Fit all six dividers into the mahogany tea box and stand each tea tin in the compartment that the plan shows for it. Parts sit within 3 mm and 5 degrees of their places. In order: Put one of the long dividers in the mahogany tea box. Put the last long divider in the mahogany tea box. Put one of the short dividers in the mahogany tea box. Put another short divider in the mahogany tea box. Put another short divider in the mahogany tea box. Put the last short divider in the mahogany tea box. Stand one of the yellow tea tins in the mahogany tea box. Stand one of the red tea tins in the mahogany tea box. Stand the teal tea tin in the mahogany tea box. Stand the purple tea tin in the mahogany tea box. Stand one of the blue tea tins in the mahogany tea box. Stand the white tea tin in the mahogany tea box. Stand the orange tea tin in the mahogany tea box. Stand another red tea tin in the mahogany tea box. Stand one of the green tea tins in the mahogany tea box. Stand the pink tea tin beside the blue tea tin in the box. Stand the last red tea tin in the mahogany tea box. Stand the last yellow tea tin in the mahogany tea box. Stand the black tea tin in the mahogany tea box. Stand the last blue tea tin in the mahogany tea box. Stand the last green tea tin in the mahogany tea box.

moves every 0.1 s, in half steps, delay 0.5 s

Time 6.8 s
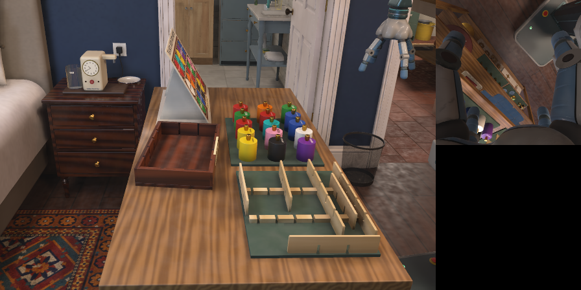C525 R647589608500600500522500402160t500407658i593500658m500593658r407500658e714533591

hold
R500494500
R500482500e500482500
R500468500e500464498
R500452500e500454502
R500442500e503454505
R500444500e504454503
R500450498e502456500
R500454500e500456500
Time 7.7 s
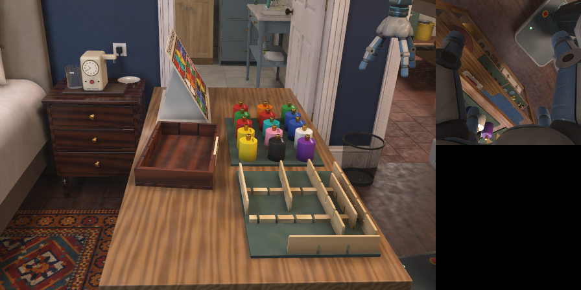C525 R647586608500600500522500402160t500407658i593500658m500593658r407500658e714529591

R500456500e496456497
R500464500e495456495
R500478500
hold
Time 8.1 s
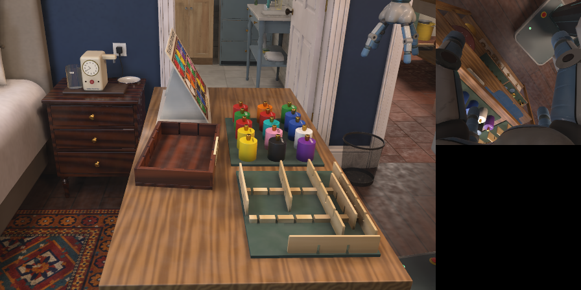C525 R647574608500600501522501402160t500407658i593500658m500593658r407500658e715519592

hold
hold
hold
hold
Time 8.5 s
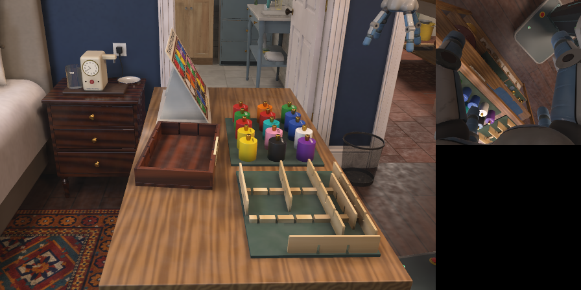C525 R647567608500600500522500402160t500407658i593500658m500593658r407500658e715511592

B504500504
B516500516
B531501533
R491500494 B543502547
Re496496497 B550503554
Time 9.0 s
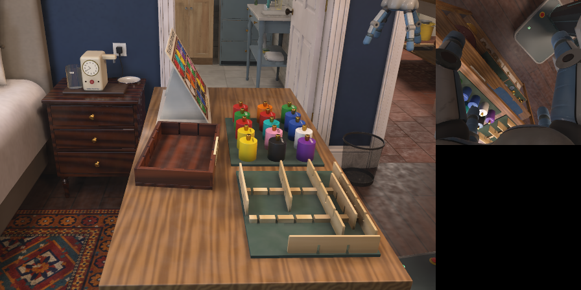C525 R647567608500600500522500402160t500407658i593500658m500593658r407500658e715511592

B551503553
B546502546
B535501533
B519500519
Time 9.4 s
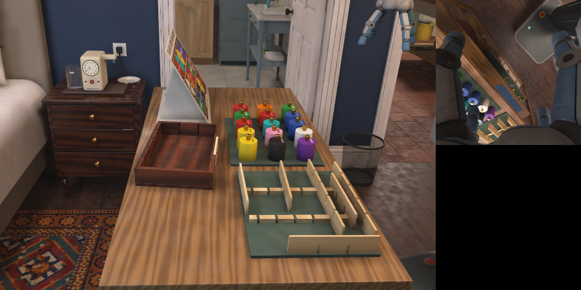C525 R634567600500600500528500404160t500407658i593500658m500593658r407500658e700511588

R505500504 B508500502
B508500484
B516500467
R496502499 B525499453
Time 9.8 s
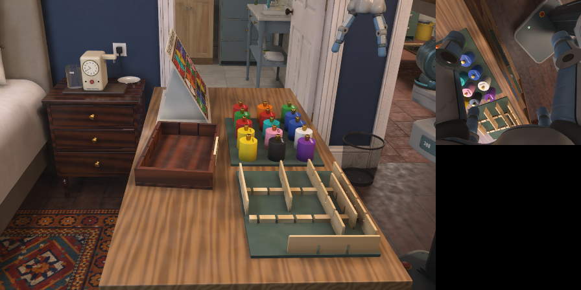C525 R606567578500600500544500410160t500407658i593500658m500593658r407500658e676511578

B531498441
R501500503 B535498434
B537498433
B536498433
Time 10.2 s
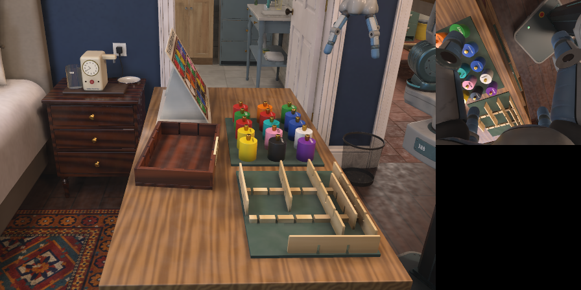C525 R603567579500600500540500408160t500407658i593500658m500593658r407500658e673511576

B533498437
B529498447
B522499461
B514499477
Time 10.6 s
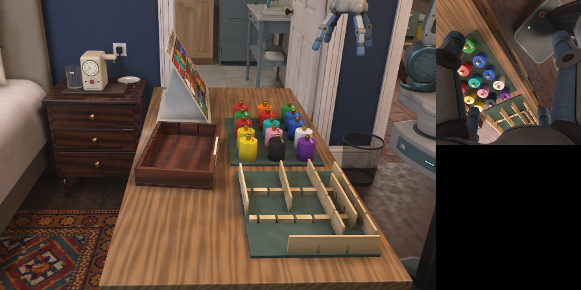C525 R598567590500600500522500402160t500407658i593500658m500593658r407500658e665511574

R502498498 B506500491
R500498498
hold
hold
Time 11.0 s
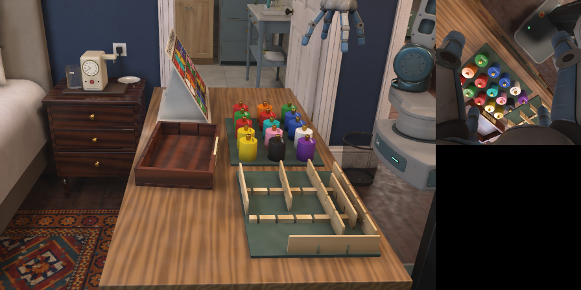C525 R594567601500600500505500400160t500407658i593500658m500593658r407500658e659511573

hold
hold
R498500498
R484504488e488504490
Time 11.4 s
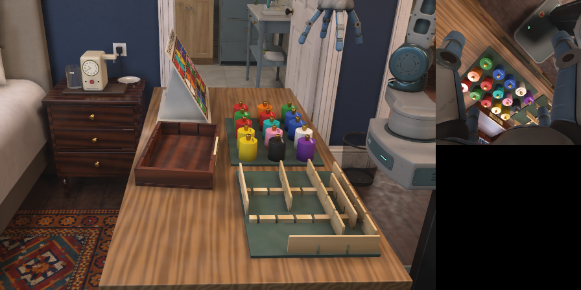C525 R594567601500600500504500400160t500407658i593500658m500593658r407500658e658511573

R467508475e475510479
R447514457e461514467
R435516444e449518459
R428518436
R424518436
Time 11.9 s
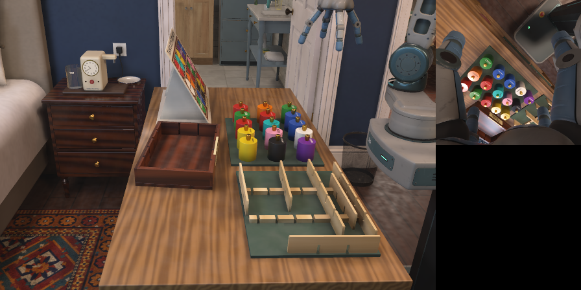C525 R593567601500600500504500400160t500407658i593500658m500593658r407500658e657511572

R429516440
R429518440
R426520438
R424522438
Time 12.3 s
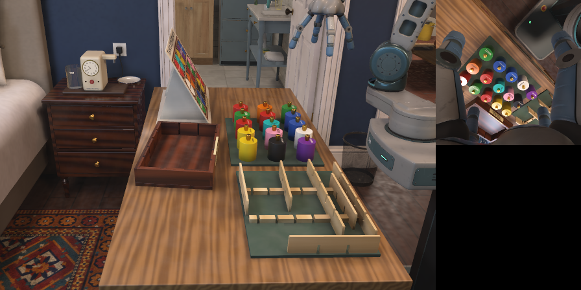C525 R582571592500600500504500400160t500407658i593500658m500593658r407500658e647514566

R422520438
R424518438
R429518442
R433518446
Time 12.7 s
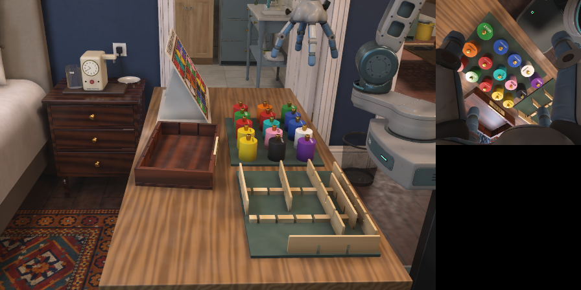C525 R564575577501600500504500400160t500407658i593500658m500593658r407500658e635512567

R443514455
R457510465
R478506483
R494502494
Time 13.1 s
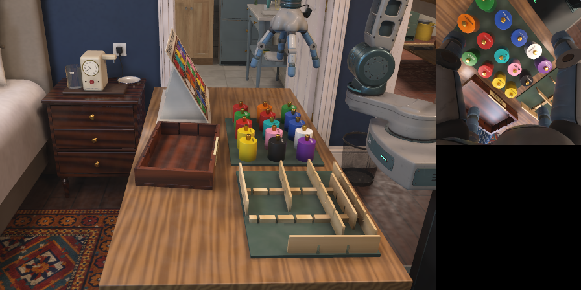C525 R548579564501600500504500400160t500407658i593500658m500593658r407500658e620510565

hold
hold
R506508484500494500500t500503500i497500500m500497500r503500500
R513516466500488500500t500507503i490500504m500490504r510500504
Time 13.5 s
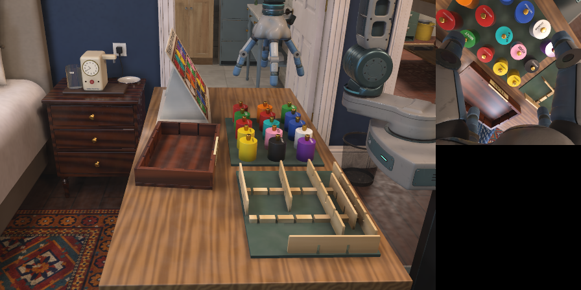C525 R539582556501600500504500400160t500407658i593500658m500593658r407500658e610510562

R521520443500482500500t500504500i496500500m500496500r504500500
R526524431500480500500t500509499i491500499m500491499r509500499
R528528425500478500500t500508498i493500498m500493498r507500498
R530530423498476500500t500509499i492500499m500492499r508500499
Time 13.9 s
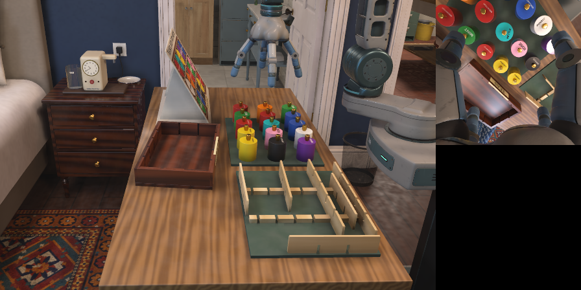C525 R539582555500600500505500400160t500407658i593500658m500593658r407500658e610510562

R530532421498476500500t500511499i490500499m500490499r510500499
R530532421498476500500t500512500i489500500m500489500r511500500
R530532421500476500500t500512500i489500500m500489500r511500500
R530532423500476500500t500513500i489500500m500489500r512500500
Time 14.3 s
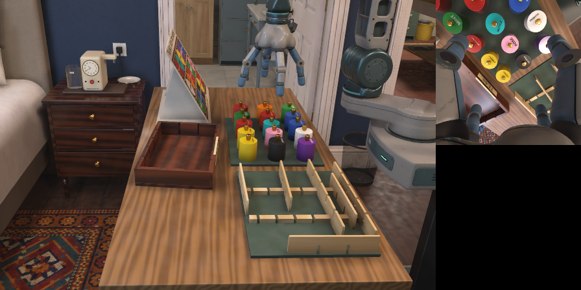C525 R544588541500600501520501402147t500417658i583500658m500583658r417500658e613510560

R532530423498476500500t500512500i489500500m500489500r511500500
R532530423498476500500t500512500i489500500m500489500r511500500
R532530423498476500500t500512500i489500500m500489500r511500500
R530532421500476500500t500512500i488500500m500489500r512500500
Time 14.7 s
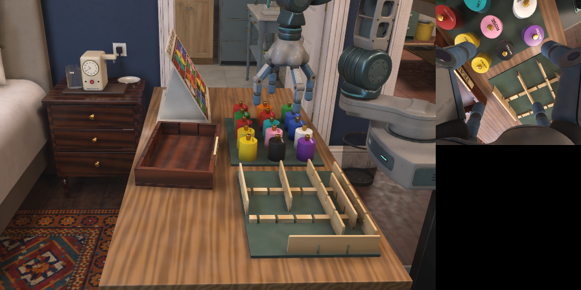C525 R550595524500600500537501407122t500431657i571500658m500571658r429500658e612510557

R530532421500476500500t500512500i488500500m500488500r512500500
R528532421498476500500t500512500i488500500m500488500r512500500
R528536425498480498500t500512500i488500500m500488500r512500500
R526542429498482498500t500512500i487500500m500487500r513500500
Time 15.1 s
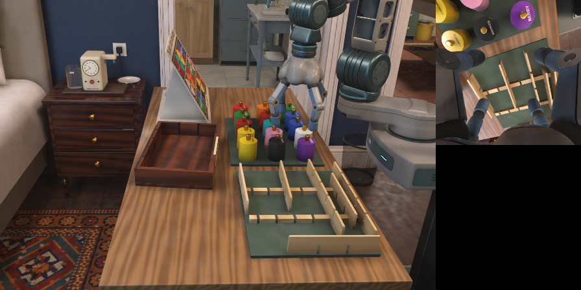C525 R556600510499600500551500414098t500444657i561500658m500561658r440500658e608510552

R522548431500484500500t500512500i487500499m500487499r513500499
R518552436500488502500t500510500i487500500m500487500r513500500
R515542448498492502500t500505500i488500500m500487500r512500500
R511528464498494500500t500504498i494500498m500494498r506500498
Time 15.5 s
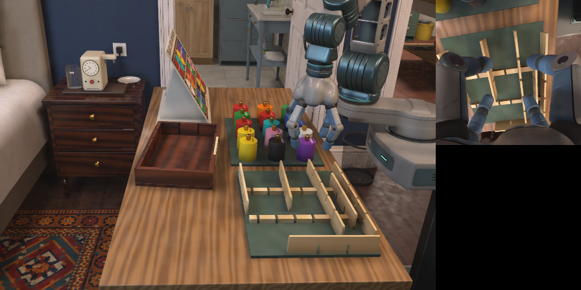C525 R563608493500600500565500424070t500459657i547500658m500547658r453500658e602510542

R506514484t500514494i480500491m500480491r520500491
Rt500504498i492500497m500492497r508500497
R500500500t500510496i482500492m500482492r518500492
Rt500493504i507500505m500507505r493500505
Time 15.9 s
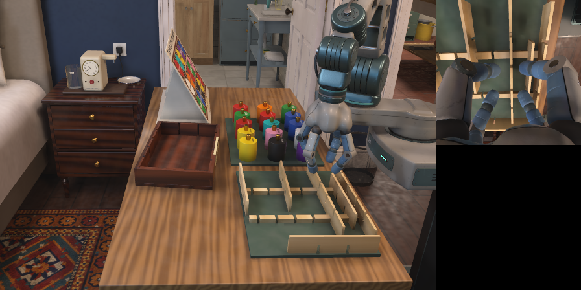C525 R567618479500600501573501431042t500472657i533500658m500533658r468500658e597512528

Rt500501500i499500500m500499500r501500500
Rt500492504i511500506m500511506r488500506
Ri507500503m500507503r493500503
hold
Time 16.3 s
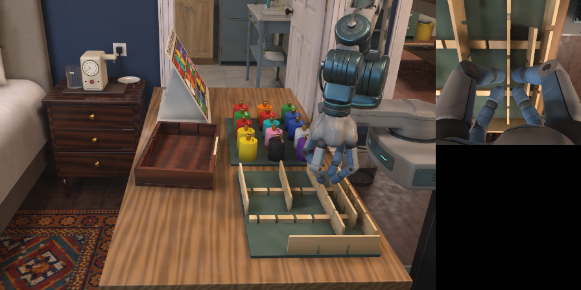C525 R568621475500600500574500433018t500481654i518500653m500518653r482500653e596512526

hold
R500504500
R500508502
R500512502
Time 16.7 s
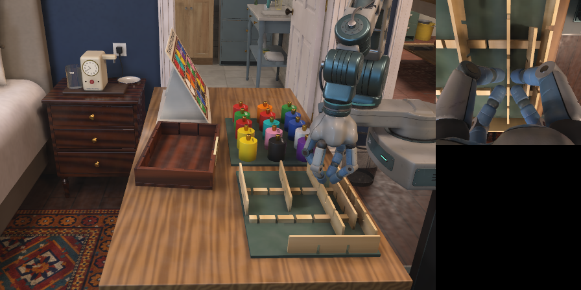C525 R568621475500600500574500433027t500476657i522500656m500522656r478500656e596512526

R500514500
R500520500
R500522500
R502524502
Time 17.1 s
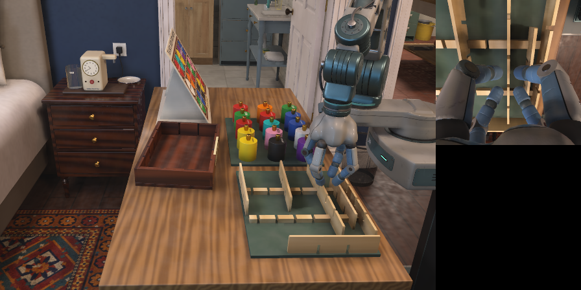C525 R568621475500600500574500433032t500475657i525500657m500525657r475500657e596512526

R502522500
R500520500
R500516500
R500512500
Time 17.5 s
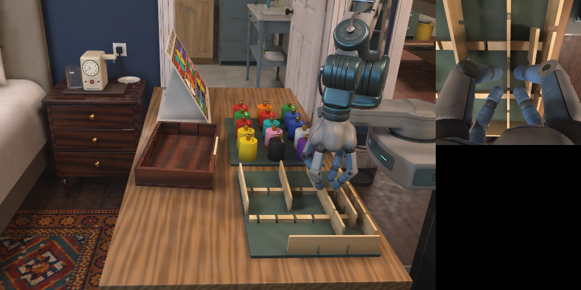C525 R568626475500600500574500433032t500475657i525500657m500525657r475500657e595513523

R500508500
R500506502
hold
R500500500
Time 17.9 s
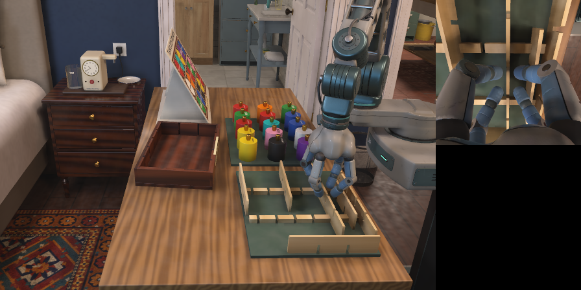C525 R569630475500600500574500433032t500475657i525500657m500525657r475500657e593514520

Rt500505500i496500500m500495500r504500500
hold
Rt500505500i495500500r505500500
Rt500505500i495500500m500495500r505500500
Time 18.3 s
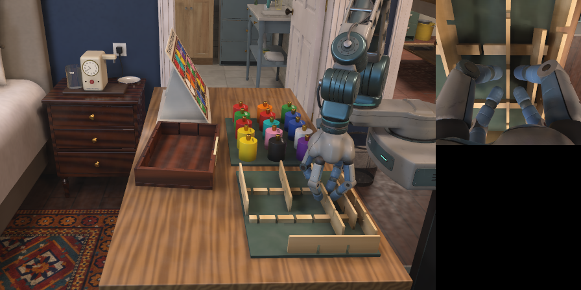C525 R568631476500600500574500433032t500475657i525500657m500525657r475500657e593514520

Rt500505500i495500500m500495500r505500500
Rt500505500i495500500r505500500
Rt500505500i495500500m500495500r505500500
Rt500505500i495500500m500495500r505500500
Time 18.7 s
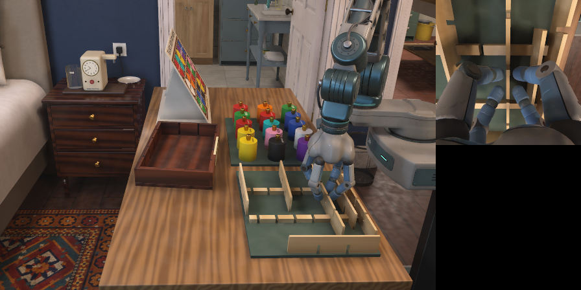C525 R569631475500600500574500433022t500480658i521500657m500521657r479500657e593514520

Rt500501500i498500500m500495500r505500500
Rt500504497i494500497m500494497r505500497
Rt500512493i483500490m500484490r516500490
Rt500519489i474500483m500474483r525500483
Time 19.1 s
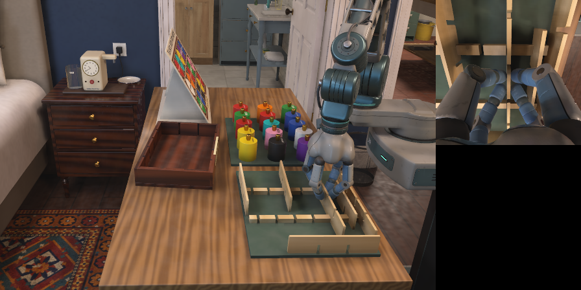C525 R568631475500600500574500433013t500485658i517500657m500517657r484500657e593514520

Rt500519488i472500481m500472481r527500481
Rt500517490i474500483r526500483
Rt500517490m500474482r525500483
hold
Ri474500483
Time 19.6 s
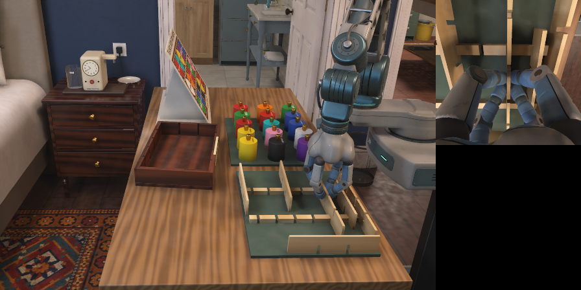C525 R568631475500600500574500433006t500488656i513500656m500513657r488500656e593514520

R500498500
R500492500
R500484500
R500476502
R500470502
R500462500
R500454498
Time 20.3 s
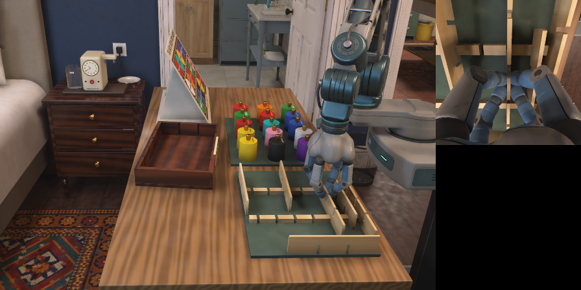C525 R568631475500600500574500433005t500489656i513500656m500512656r488500656e593514520

R498446500
R494442504
R480448510500502500500
R464462519
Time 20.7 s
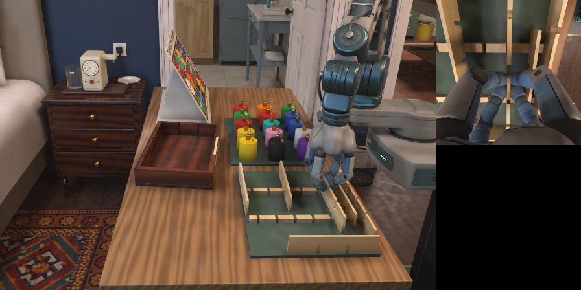C525 R568623476500600500574500433005t500489656i513500656m500512656r488500656e595513524

R445478529502502500500
R429492536502504500500
R423498540
R423500542500504500500
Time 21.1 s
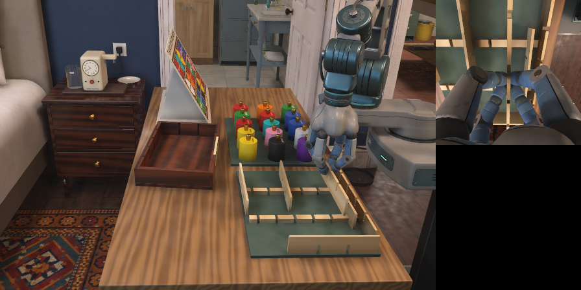C525 R567613477499600499574500432005t500489656i513500656m500512656r488500656e598511531

R423498542500504500500
R421498542500504500500
R419498542500504502500
R419500544500506502500
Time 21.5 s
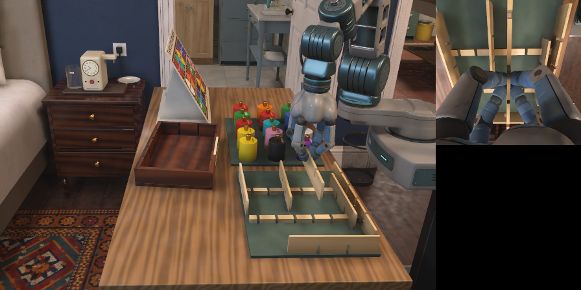C525 R551610485500600500572500431005t500489656i513500656m500512656r488500656e595512532

R421500542
R423498542500504502500
R423498542500504502500
R423496542500504502500
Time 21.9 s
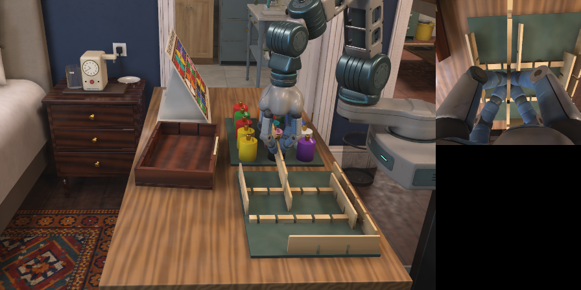C525 R536610493500600500570500429005t500489656i513500656m500512656r488500656e588514533

R423498540500504500500
R423498540500504500500
R427500540500504502500
R431502542
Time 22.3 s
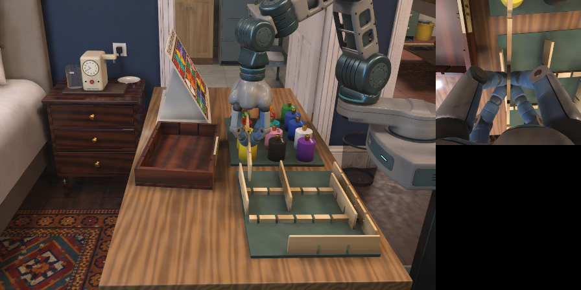C525 R519609502500600500568500427005t500489656i513500656m500512656r488500656e578517533

R439504543
R443508543
R445510541
R447510541
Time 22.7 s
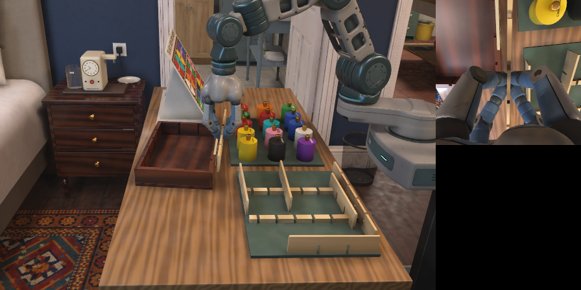C525 R503609511501600500566499425005t500489656i513500656m500512656r488500656e568523534

R449510541
R449510541
R451512539
R453512535
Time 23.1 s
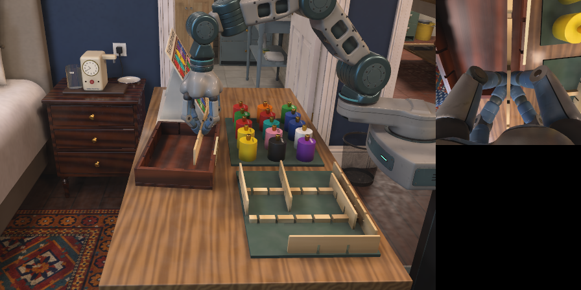C525 R490610520501600500566500425005t500489656i513500656m500512656r488500656e559530536

R459516529
R467520523
R478518515
R488512506
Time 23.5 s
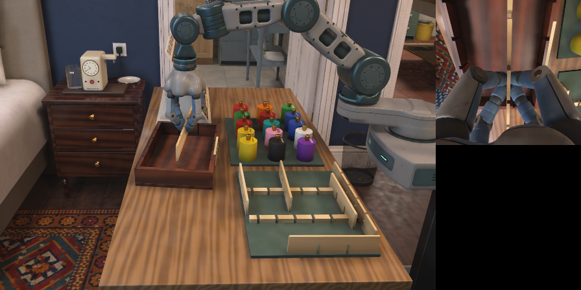C525 R479613529500600500566500424005t500489656i513500656m500512656r488500656e550539538

R494506502
hold
R500500500
hold
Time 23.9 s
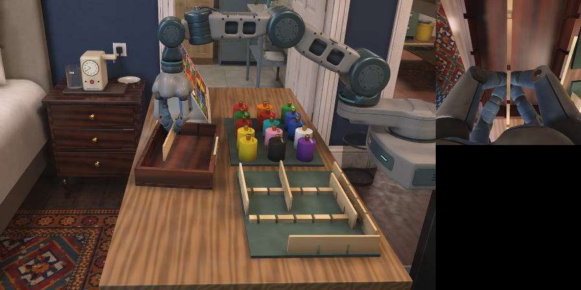C525 R472616534500600500566500425005t500489656i513500656m500512656r488500656e544548539

hold
hold
R500502500t500516491i474499482r524499484
hold
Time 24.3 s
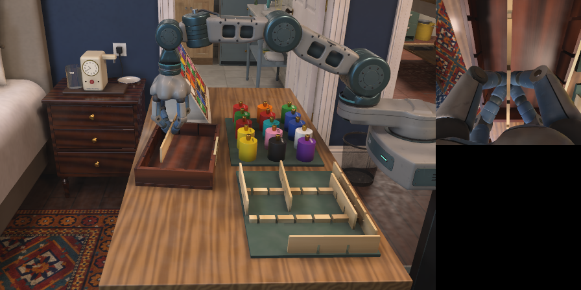C525 R471617534500600500566500424005t500489656i513500656m500512656r488500656e543549539

R500502500
R498502500
R498504500502500500500
R500504500
R500502498
R500502500500498500500
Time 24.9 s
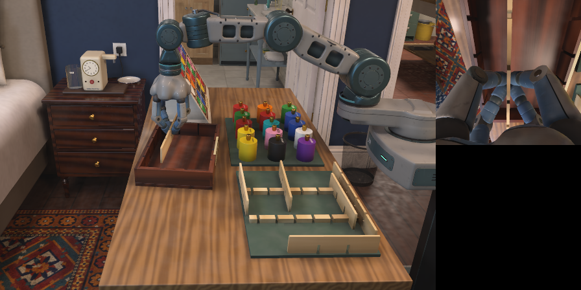C525 R471618534500600500566500424005t500489656i513500656m500512656r488500656e543549539

R500504500
R500504500
R500504500
hold
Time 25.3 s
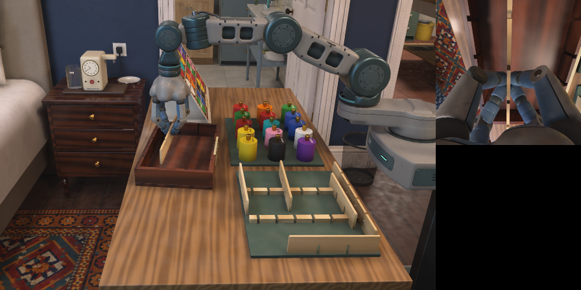C525 R471618534500600501565501424005t500489656i513500656m500512656r488500656e543550538

R500502500
R500502500
hold
hold
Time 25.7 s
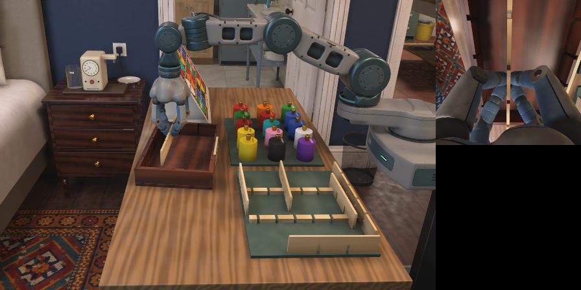C525 R471619534500600501566501425005t500489656i513500656m500512656r488500656e543550538

hold
R500502500502498500500
R500504500
R500506498
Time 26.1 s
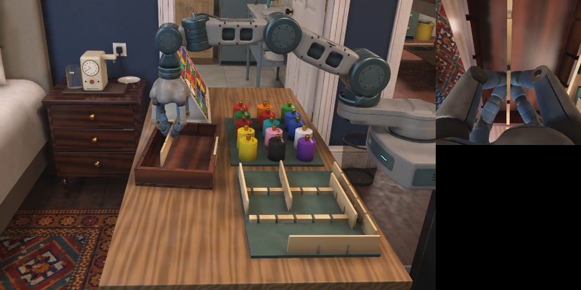C525 R471620534500600501566501425005t500489656i513500656m500512656r488500656e543550538

R500508500
R500510502
R500510500
R500510500i474499482m501474481r524499484
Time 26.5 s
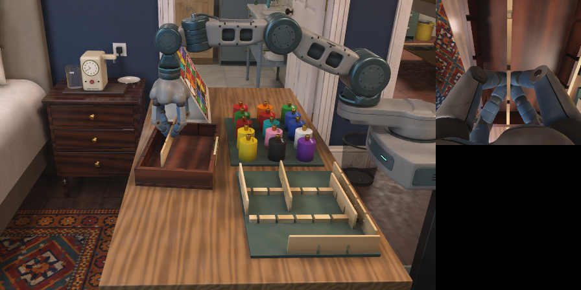C525 R471620534500600502567501426005t500489656i513500656m500512656r488500656e543551538

R500510500i474499482r524499484
R500512500i474499483m501473482r524499484
R500512502t500515491i474499483m501474482r524499484
R500512502i474499483r525499484
